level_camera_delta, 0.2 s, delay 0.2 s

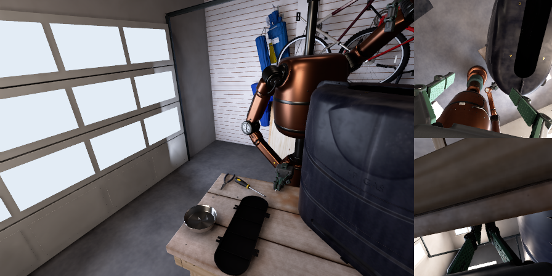R 316 684 898, -54 4 -84, 84 0 -54, 11. L 697 -15 783, 0 100 0, -98 0 -19, 138. Camera 1656, -4 38 92, 100 10 0

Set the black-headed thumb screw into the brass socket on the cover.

R468457480519494495496 L500500500
